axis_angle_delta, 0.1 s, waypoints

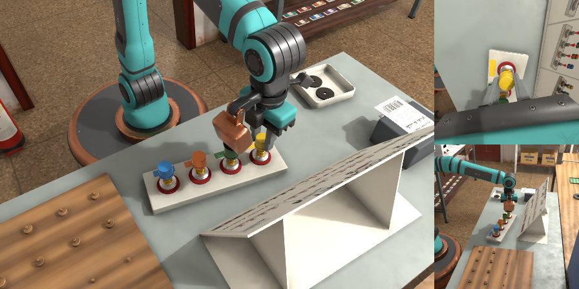R 664 -221 81, 0 0 -100, 97 -26 0, 28. Camera 866 -693 664, -36 54 -76, 83 55 -1

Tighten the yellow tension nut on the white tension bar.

position: -0.1 0.1 0.0; rotation: 0.00 0.00 -1.00 51.3; gripper: 0.0
